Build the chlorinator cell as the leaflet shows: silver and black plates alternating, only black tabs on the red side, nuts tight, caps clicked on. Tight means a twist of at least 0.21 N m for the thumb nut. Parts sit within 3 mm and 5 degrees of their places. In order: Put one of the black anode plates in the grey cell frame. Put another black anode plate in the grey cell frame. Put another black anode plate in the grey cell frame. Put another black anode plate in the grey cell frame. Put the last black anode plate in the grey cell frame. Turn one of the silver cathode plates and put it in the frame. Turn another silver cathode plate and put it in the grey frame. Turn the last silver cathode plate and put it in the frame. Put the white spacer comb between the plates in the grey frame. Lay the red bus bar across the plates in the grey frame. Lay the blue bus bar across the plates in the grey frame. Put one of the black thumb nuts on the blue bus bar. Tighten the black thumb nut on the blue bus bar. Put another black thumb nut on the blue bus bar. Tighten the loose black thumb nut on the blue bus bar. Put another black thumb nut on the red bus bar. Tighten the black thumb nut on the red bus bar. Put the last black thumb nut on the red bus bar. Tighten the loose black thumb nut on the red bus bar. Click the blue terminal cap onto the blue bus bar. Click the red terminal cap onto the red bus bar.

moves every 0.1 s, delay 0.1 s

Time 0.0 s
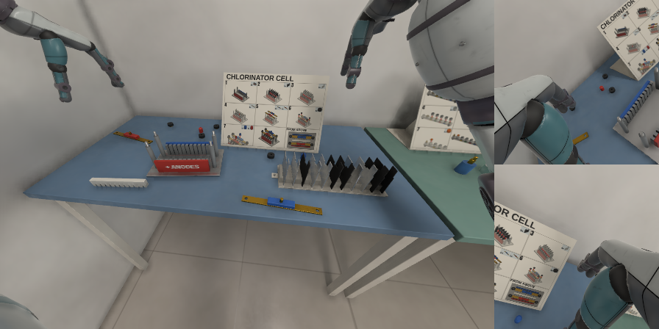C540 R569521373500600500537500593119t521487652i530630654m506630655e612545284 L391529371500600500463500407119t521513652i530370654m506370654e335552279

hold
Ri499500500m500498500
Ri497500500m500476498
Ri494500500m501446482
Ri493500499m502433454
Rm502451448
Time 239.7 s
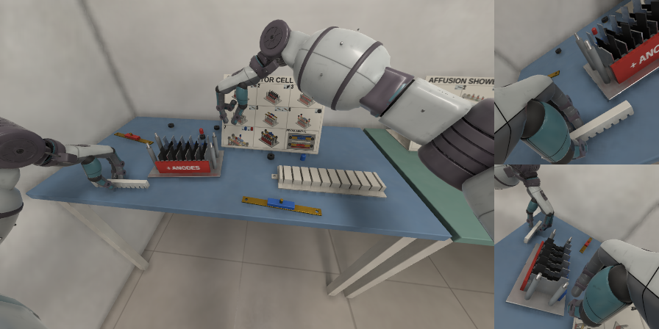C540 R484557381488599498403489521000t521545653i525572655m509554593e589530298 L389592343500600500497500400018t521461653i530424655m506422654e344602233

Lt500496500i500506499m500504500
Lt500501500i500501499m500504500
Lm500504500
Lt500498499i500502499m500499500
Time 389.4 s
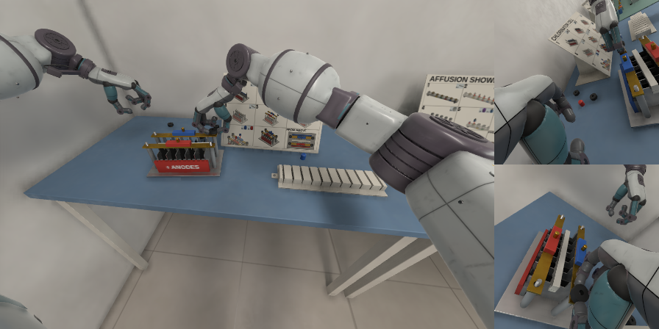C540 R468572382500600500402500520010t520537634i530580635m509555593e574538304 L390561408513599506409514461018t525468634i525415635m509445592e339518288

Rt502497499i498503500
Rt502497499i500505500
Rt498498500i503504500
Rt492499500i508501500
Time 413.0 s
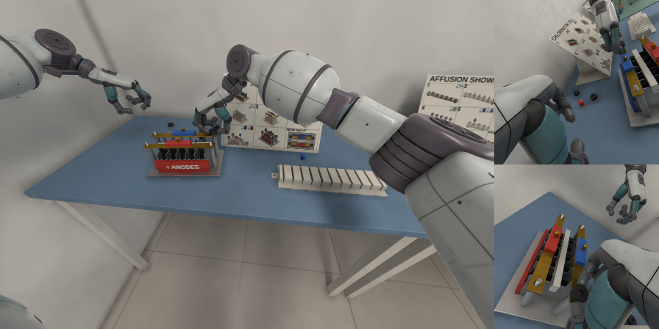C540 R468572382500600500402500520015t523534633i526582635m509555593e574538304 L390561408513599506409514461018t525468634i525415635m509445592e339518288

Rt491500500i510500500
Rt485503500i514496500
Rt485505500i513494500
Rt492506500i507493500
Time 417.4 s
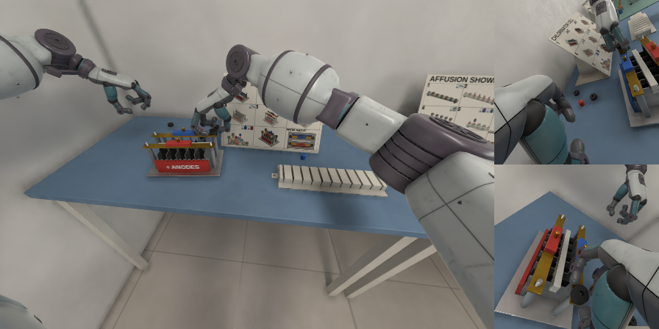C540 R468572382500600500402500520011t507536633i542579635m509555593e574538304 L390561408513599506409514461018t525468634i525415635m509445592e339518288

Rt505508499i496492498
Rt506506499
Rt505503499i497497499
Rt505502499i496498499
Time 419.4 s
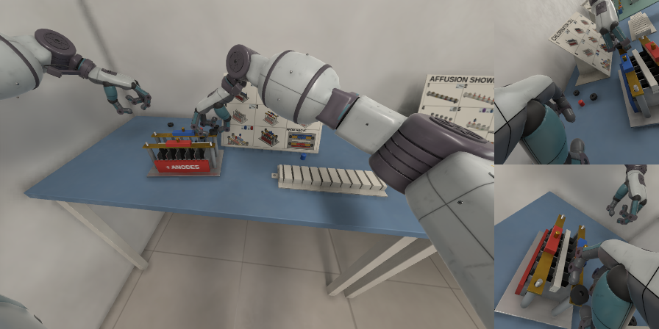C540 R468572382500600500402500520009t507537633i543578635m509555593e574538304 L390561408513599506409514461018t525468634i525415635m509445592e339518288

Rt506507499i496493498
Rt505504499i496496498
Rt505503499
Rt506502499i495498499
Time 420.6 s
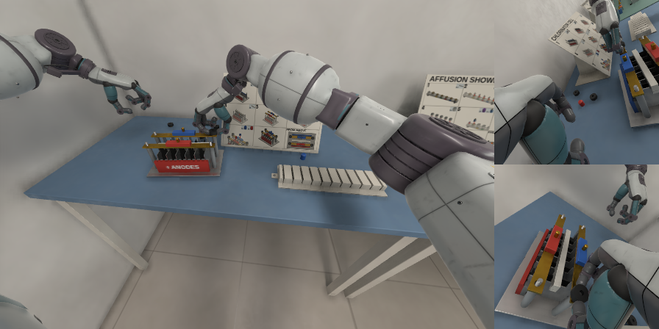C540 R468572382500600500402500520011t522536633i527580635m509555593e574538304 L390561408513599506409514461018t525468634i525415635m509445592e339518288

Rt501496500i501505500
Rt495498500i506503500
Rt488501500i511498500
Rt484504500i514494500
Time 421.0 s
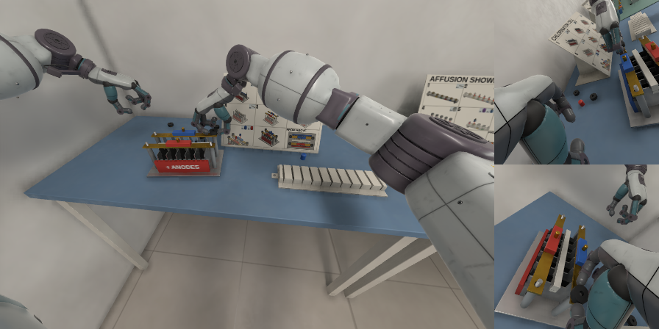C540 R468572382500600500402500520018t520532633i530585635m509555593e574538304 L390561408513599506409514461018t525468634i525415635m509445592e339518288

Rt488506500i511493500
Rt495506500i505494500
Rt502507499i499493499
Rt505508499i495493499
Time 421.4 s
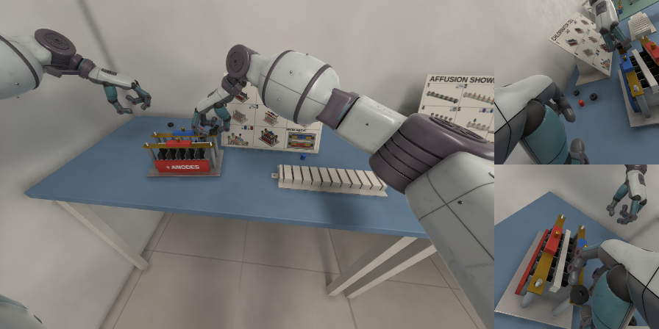C540 R468572382500600500402500520008t507538633i543577635m509555593e574538304 L390561408513599506409514461018t525468634i525415635m509445592e339518288

Rt506505499
hold
Rt505502499i496498498
Rt507501499i495499498
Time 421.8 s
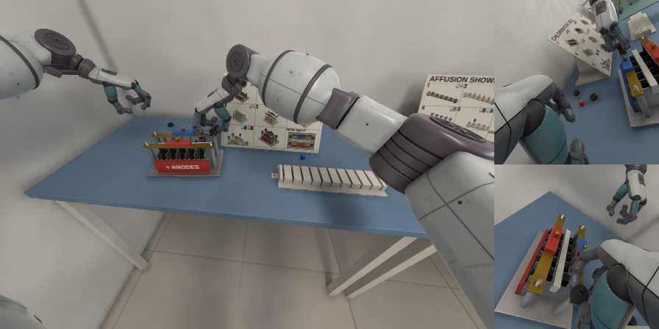C540 R468572382500600500402500520003t510541633i540574635m509555593e574538304 L390561408513599506409514461018t525468634i525415635m509445592e339518288

Rt509501499i494499498
Rt510501498i493499498
Rt510501498i493498498
Rt511502498i494498498
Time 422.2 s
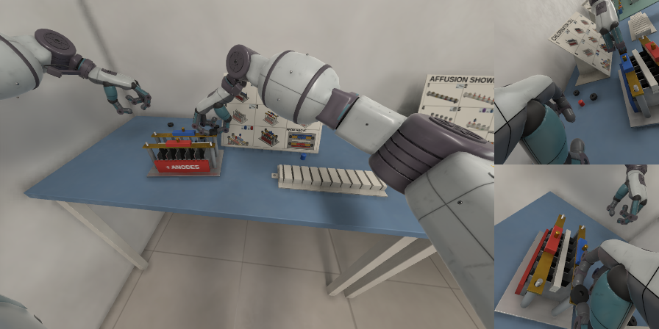C540 R468572382500600500402500520008t515538633i533578635m509555593e574538304 L390561408513599506409514461018t525468634i525415635m509445592e339518288

Ri495497499
Rt507497500i497501500
Rt505496500i499504500
Rt503496500i500505500
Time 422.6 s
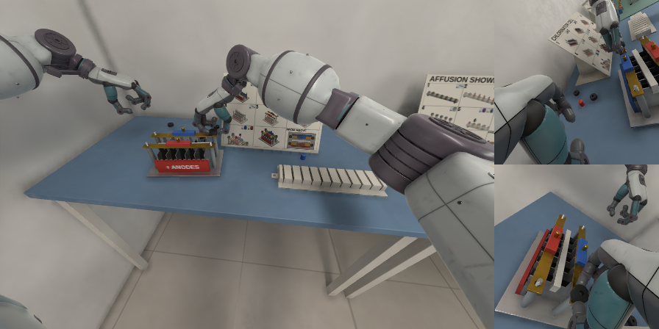C540 R468572382500600500402500520013t522535633i527581635m509555593e574538304 L390561408513599506409514461018t525468634i525415635m509445592e339518288

Rt498498500i503504500
Rt491500500i509500500
Rt485503500i513496500
Rt485505500i513493500
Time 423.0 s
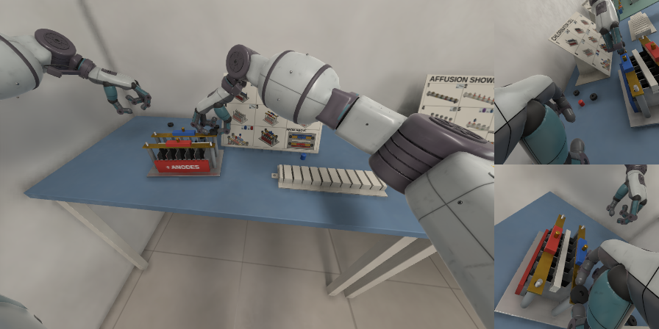C540 R468572382500600500402500520017t518533633i533584635m509555593e574538304 L390561408513599506409514461018t525468634i525415635m509445592e339518288

Rt491506500i507493500
Rt499507499i501493499
Rt505508499i497493499
Rt506507499i496493498
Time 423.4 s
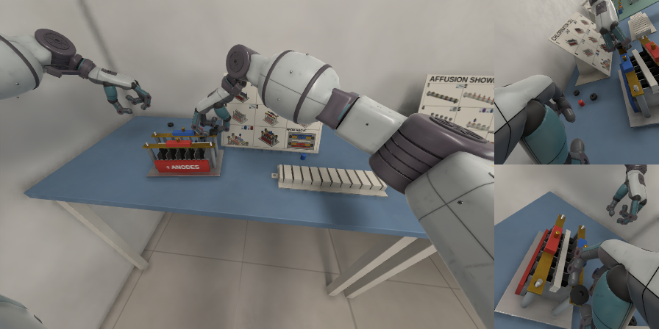C540 R468572382500600500402500520005t507540633i542575635m509555593e574538304 L390561408513599506409514461018t525468634i525415635m509445592e339518288

Rt505504500i496496499
Rt505502499i496498498
Rt507501499i495498499
Rt509501498i494499498
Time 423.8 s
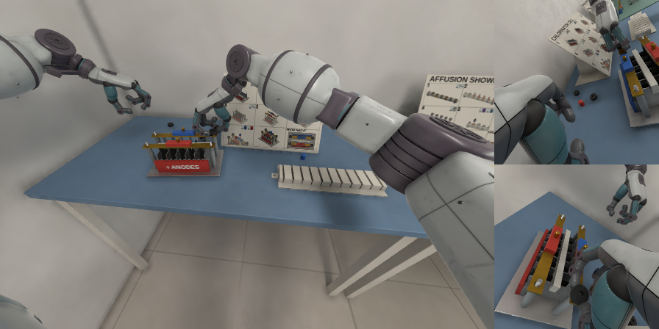C540 R468572382500600500402500520004t509541633i539575635m509555593e574538304 L390561408513599506409514461018t525468634i525415635m509445592e339518288

Rt510500499i493499498
Rt512501499i493499498
Rt512501499i494498498
Rt511502499i495497499
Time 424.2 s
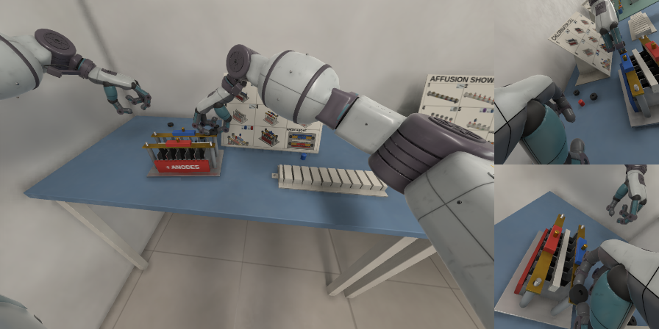C540 R468572382500600500402500520009t515538633i531579635m509555593e574538303 L390561408513599506409514461018t525468634i525415635m509445592e340518288

R500500498500501500500t508503498
Rt504501499i498498499
Rt503498499i499503499
Rt503496500i499506500
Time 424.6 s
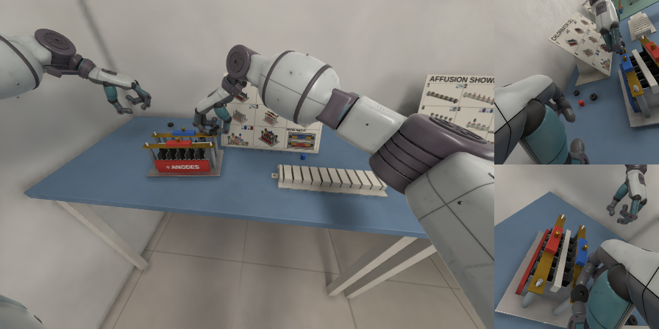C540 R468572381500600500402500520011t521536633i527580635m509555593e574538304 L390561408513599506409514461018t525468634i525415635m509445592e340518288

hold
hold
hold
hold
hold
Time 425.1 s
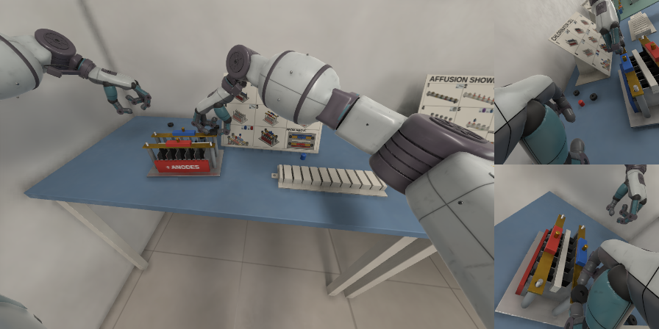C540 R468572381500600500402500521018t524532633i526585635m509555593e574538304 L390561408513599506409514461018t525468634i525415635m509445592e339518288

Rt500499500i499501500
Rt500498500m500499500
Ri499501501
Rt500497500i499503501
Ri499504501
R500502501
Ri499503501
R500500500
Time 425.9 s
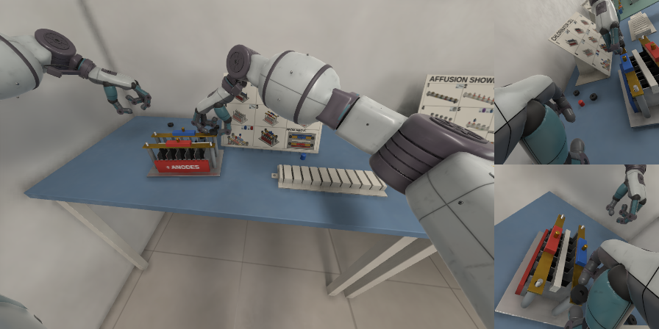C540 R468572382500600500402500521022t524528633i525588635m509554593e574538304 L390561408513599506409514461018t525468634i525415635m509445592e339518288

R500500500
Ri499502501
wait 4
Rt500504500i500496500
Rt500505500i501495500
Ri501495500
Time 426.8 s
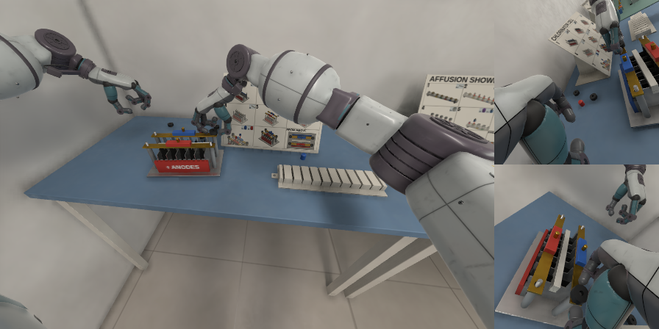C540 R468572382500600500402500521022t524529633i525589635m509554593e574538304 L390561408513599506409514461018t525468634i525415635m509445592e339518288

Ri501495500
Ri500495500
Rt500501500i500495500
Rt500502500i499500500
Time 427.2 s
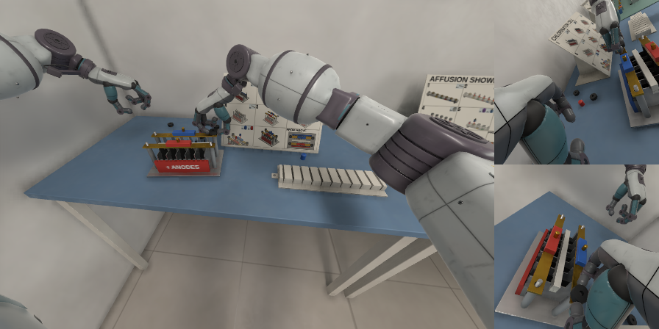C540 R468572382500600500402500521015t524533633i526582635m509554593e574538304 L390561408513599506409514461018t525468634i525415635m509445592e339518288

R500501500t500499500i500499500
Rt501502499i501497499m500500498
R500502500t501504498i501494498m500499496
hold
Rt500505498i501493498m500500496
Rm500500496
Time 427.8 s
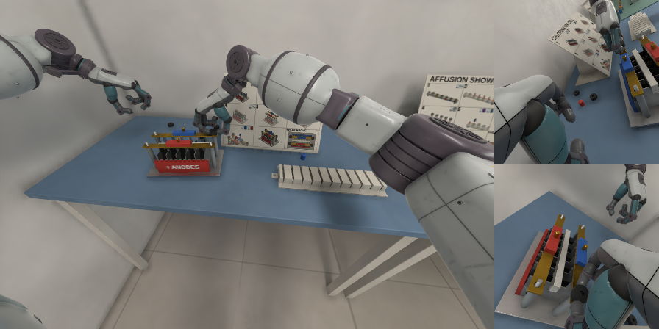C540 R468572382500600500402500521012t524534633i526580635m509553589e574538304 L390561408513599506409514461018t525468634i525415635m509445592e340518288

Rt500505499m500500496
R500502500m500500496
Rm500500496
hold
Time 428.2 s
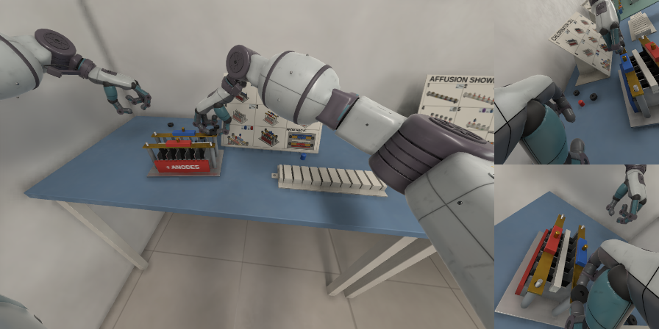C540 R468572382500600500402500521012t524535633i526580635m509554584e574538304 L390561408513599506409514461018t525468634i525415635m509445592e340518288

Rm500500496
R500501500
hold
R500502500m500502499
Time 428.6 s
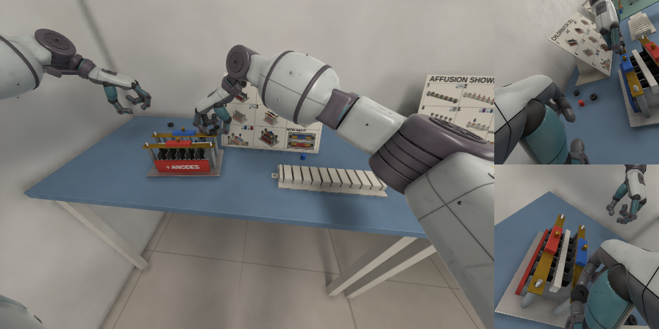C540 R468572382500600500402500521012t524535633i526580635m509554580e574538304 L390561408513599506409514461018t525468634i525415635m509445592e340518288

hold
hold
hold
hold
R500501500
hold
R500502500
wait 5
R500501500
hold
R500502500
hold
hold
hold
hold
R500501500500501500500
R500502500500507500500
R500502500500513500500
R500501500500516500500
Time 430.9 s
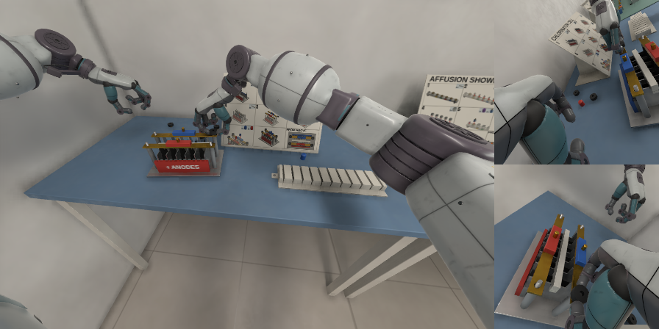C540 R468572381500600500403500524013t524535633i526579635m509556579e575538303 L390561408513599506409514461018t525468634i525415635m509445592e340518288

R500501501500517500500
R500502501500517500500
R500502500501517500500
R500501500501516500500
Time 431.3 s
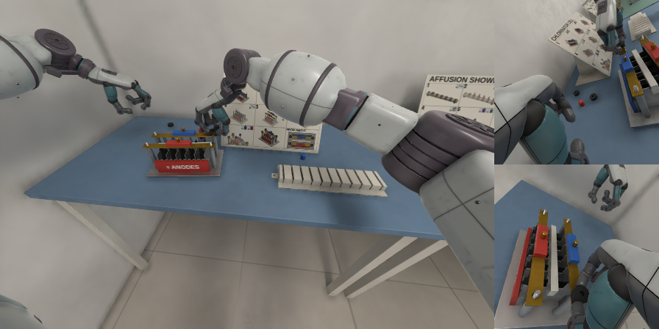C540 R468572382500600499411501545012t522535633i527579635m509556579e579536302 L390561408513599506409514461018t525468634i525415635m509445592e339518288

R500501500500516500500
R500501500500517500500t503505498i500495499m500500499
R499501500500517500500
R499501500501517500500
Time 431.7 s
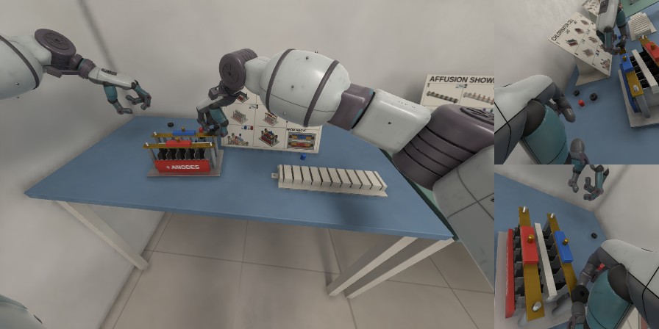C540 R468572381500600499424501565012t522535633i527578634m509556579e581533301 L390561408513599506409514461018t525468634i525415635m509445592e339518288

R500501501501516500500
R500502501500512499500
R500502500500508499500
R499502500500507500500t505505498
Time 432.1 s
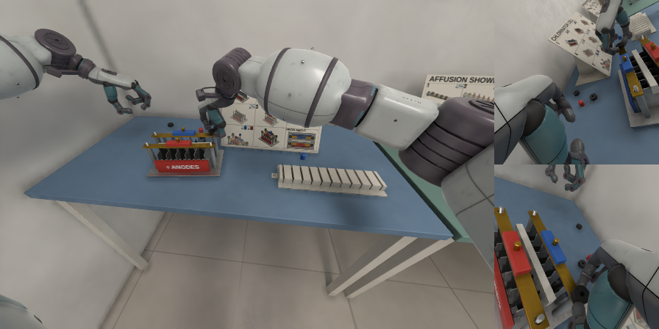C540 R468572382500600500438500579012t521535633i526578634m509556578e582530301 L390561408513599506409514461018t525468634i525415635m509445592e339518289

R500502500500507500500
R500501500500506500500
R500500501500498500500
hold
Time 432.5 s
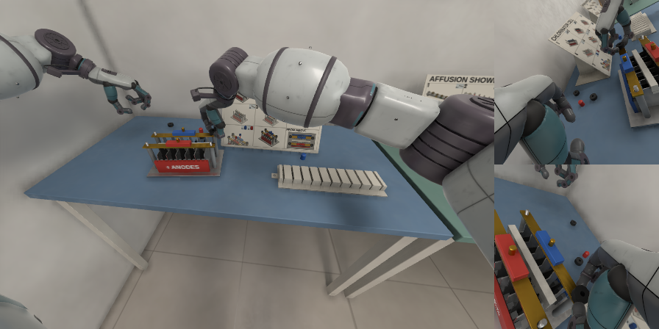C540 R468572381500600500445500583012t521535633i526578634m509556578e582529301 L390561408513599506409514461018t525468634i525415635m509445592e339518288

hold
R499501500
hold
R500500500500500500500t503503499i500498500
Rt501500500i500499500
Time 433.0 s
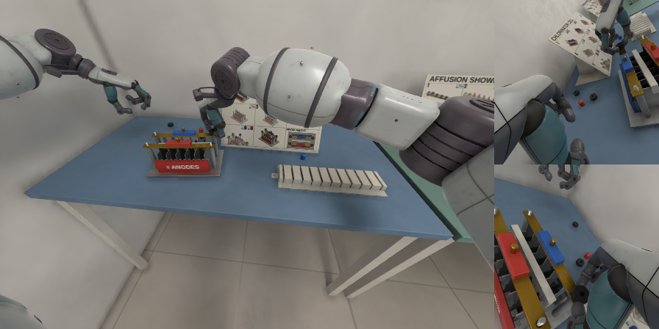C540 R468572381500600500441500581012t522535633i526578635m509556578e582530301 L390561408513599506409514461018t525468634i525415635m509445592e339518288

Rt500499500i500501500
hold
Rt501499500i500501500
Rt501498500i500501500
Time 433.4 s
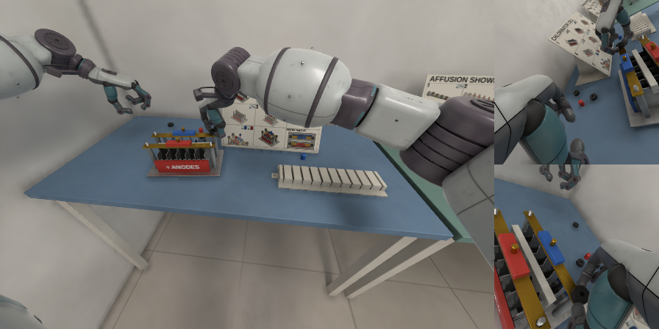C540 R469572381499600500441500581014t521533634i526580635m509556578e582530301 L390561408513599506409514461018t525468634i525415635m509445592e339518288

Rt500495500i499504500
Rt500495500i499505500
Rt500497500i499505500
Rt501501500m500499502
Rm500499507
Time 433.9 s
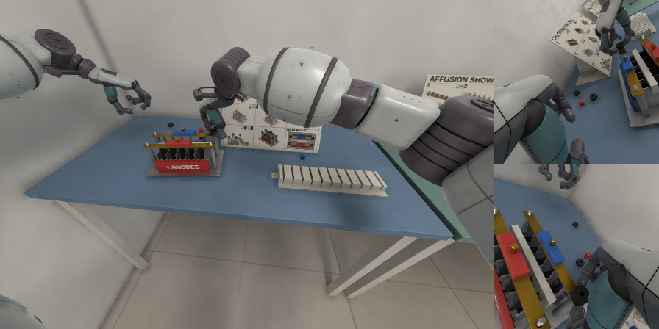C540 R469572381499600500441500581022t521528634i525585635m509556578e582530301 L390561408513599506409514461018t525468634i525415635m509445592e339518288

Rt502502499m500499511
Rm500499509
Rm500500507
hold
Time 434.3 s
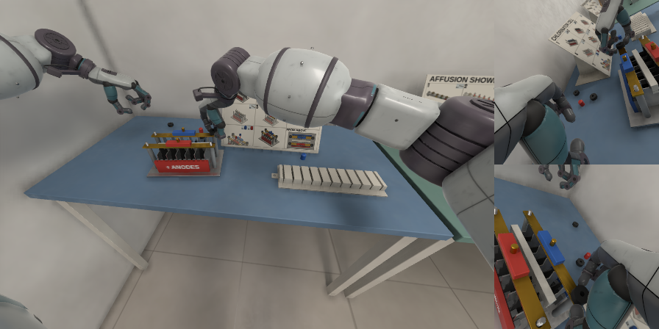C540 R469572381500600500441500581019t523530633i525586635m509554588e582530301 L390561408513599506409514461018t525468634i525415635m509445592e339518288

Rm500501503
hold
Rm500500501
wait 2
R500500500500494500500
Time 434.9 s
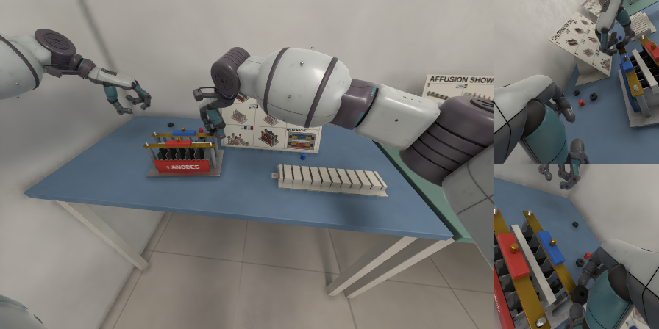C540 R468572381500600500441500581019t524531633i525586635m509554593e582530301 L390561408513599506409514461018t525468634i525415635m509445592e339518288

R500500500500483500500
R500500501500475500500
R500501501499473500500
R499501500499472500500i500499500
